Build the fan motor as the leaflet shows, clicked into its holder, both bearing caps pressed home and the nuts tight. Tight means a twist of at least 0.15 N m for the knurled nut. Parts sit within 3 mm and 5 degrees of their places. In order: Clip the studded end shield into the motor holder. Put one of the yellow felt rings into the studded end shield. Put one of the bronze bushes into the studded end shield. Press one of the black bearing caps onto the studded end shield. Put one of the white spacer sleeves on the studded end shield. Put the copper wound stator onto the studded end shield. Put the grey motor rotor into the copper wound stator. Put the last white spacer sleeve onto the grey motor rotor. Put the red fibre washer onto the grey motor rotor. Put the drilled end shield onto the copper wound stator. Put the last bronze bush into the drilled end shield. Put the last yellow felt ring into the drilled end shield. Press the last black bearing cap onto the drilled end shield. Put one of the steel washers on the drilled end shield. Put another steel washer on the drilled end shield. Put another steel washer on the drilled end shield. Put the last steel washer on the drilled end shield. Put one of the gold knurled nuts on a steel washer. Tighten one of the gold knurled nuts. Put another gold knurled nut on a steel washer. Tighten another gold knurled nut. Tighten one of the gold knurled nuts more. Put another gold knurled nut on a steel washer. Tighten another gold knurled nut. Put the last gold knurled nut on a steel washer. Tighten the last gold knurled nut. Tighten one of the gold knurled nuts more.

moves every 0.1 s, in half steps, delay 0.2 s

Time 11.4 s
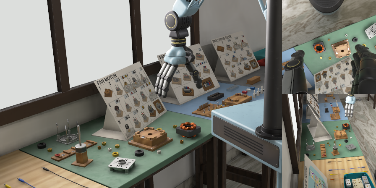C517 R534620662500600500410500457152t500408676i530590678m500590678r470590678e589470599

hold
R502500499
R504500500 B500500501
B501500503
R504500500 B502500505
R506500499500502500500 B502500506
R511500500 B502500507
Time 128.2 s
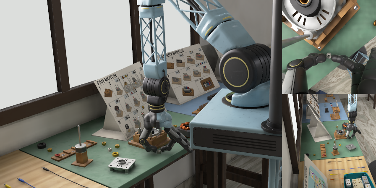C517 R509680639500600500600500498010t500481658i530625657m500514660r470624657e514495627

Rt500500499m500499500
Rt500501498i500498502m500496498r500498502
Rt500502498i500493506m500495497r500493506
Ri500493506r500493506
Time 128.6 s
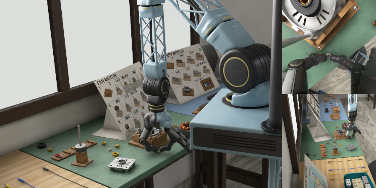C517 R509680639500600500600500498008t500482658i530625657m500513660r470624657e514495627

Rt500504498i500492506m500495497r500492506
Ri500492506r500492506
Ri500492506r500492506
Ri500492505r500492505
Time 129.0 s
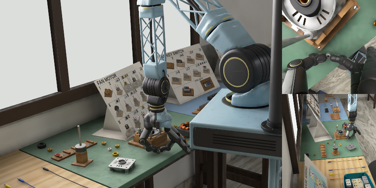C517 R509680639500600500600500498008t500482658i530615665m500513660r470615665e514495627

Ri500494504r500493504
Ri500495503r500495503
Ri500495503r500494503
hold
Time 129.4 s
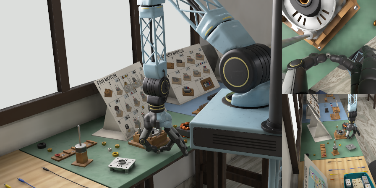C517 R510680639500600500600500497008t500482658i530607670m500513660r470606671e514495627

hold
R498496501
R498490501
R498484501
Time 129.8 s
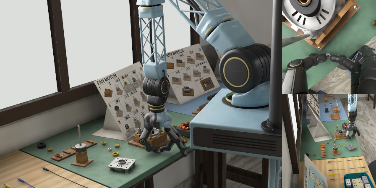C517 R510679639500600500600500497008t500482658i530606671m500513660r470601673e513495626

R500482500
R500482500i500498501r500499501
R500482500
R500482500
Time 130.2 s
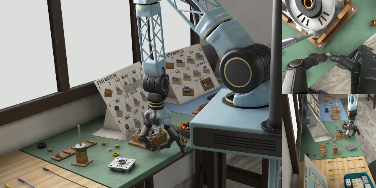C517 R509676639500600500600500498008t500482658i530603673m500513660r470601673e510493619

R500482500
R500482500i500498501
R500486500
R500492500
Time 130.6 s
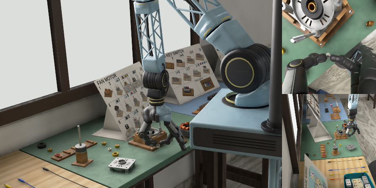C517 R509672639499600500600501498008t500482658i530602673m500513660r470600674e508490613

hold
hold
hold
R500486500500496500500
R501470502500492500500
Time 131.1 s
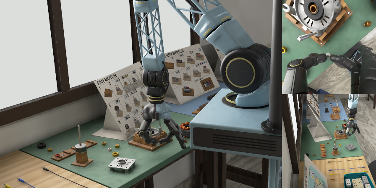C517 R509671639500600500600500498008t500482658i530600674m500513660r470600674e508489611

R500450500500490500500
R499438503500486500500
R499432503499484498500
R499432503499484498500
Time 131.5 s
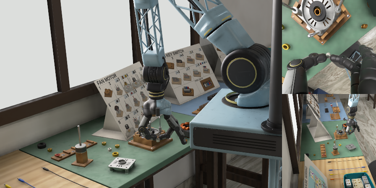C517 R509663640499600500600501504008t500482658i530600674m500513660r470600674e509483600

R498434505502484499500
R498436510502484499500
R494446520499478498500
R490460531499474498500
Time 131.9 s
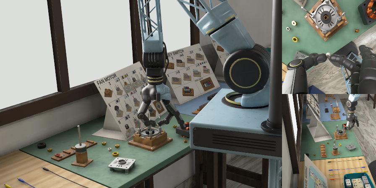C517 R509648641499600501599501516008t500482658i530600674m500513660r470600674e514475587

R489478538499470498500
R489488543500468500500
R488496545500468500500
R487500548500468500500
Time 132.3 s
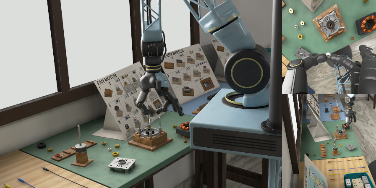C517 R507641647500600500593500536008t500482658i530600674m500513660r470600674e516473587

R487502548500468500500
R485500549500468500500
R488502547501468502500
R489508543501470502500
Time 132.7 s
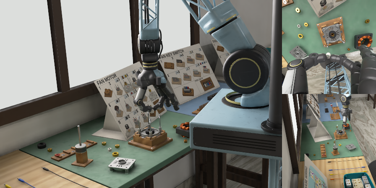C517 R504641658500600500582500557008t500482658i530600674m500513660r470600674e515476594

R489520538500474500500
R488532532500478500500
R494548520
R500560511
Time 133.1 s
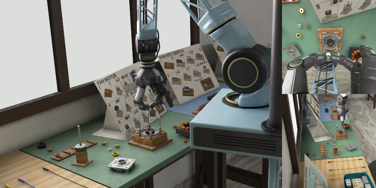C517 R502644667500600500568500573008t500482658i530600674m500513660r470600674e514480603

R501566502
R500566500
R501554502501500502500
R500538500
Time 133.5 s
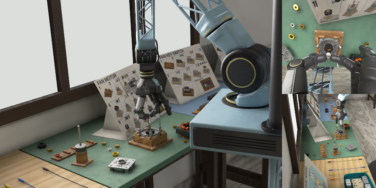C517 R501657669500600500566500575008t500482658i530600674m500513660r470600674e509489612

R499518498
hold
R502500499
hold
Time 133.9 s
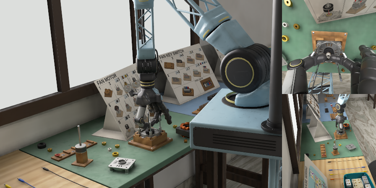C517 R501664669500600500565500576008t500482658i530600674m500513660r470600674e509492616

hold
hold
hold
R503502501
hold
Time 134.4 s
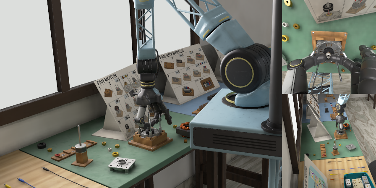C517 R501664669499600500565500576008t500482658i530600674m500513660r470600674e509491616

hold
R500500500
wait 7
R500502500
R500504500
R500504500
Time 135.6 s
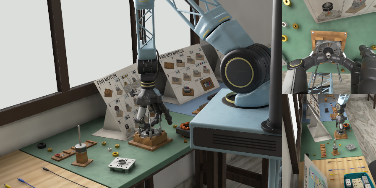C517 R501664669499600500565500576008t500482658i530600674m500513660r470600674e509492617

R500504500
R500504500
R500504500
hold
